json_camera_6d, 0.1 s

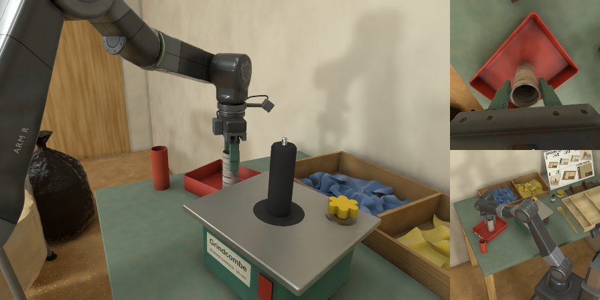R 15 30 740, -1 94 35, 19 34 -92, 50. Camera 377, 1 -94 -35
{"arm": {"position": [0.015, 0.030, 0.740], "rotation": [0.983, -0.056, 0.178, 0.186, 0.345, -0.920], "gripper": 0.050}}

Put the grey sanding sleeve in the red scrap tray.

{"arm": {"position": [0.015, 0.031, 0.740], "rotation": [0.983, -0.057, 0.177, 0.186, 0.346, -0.920], "gripper": 0.066}}
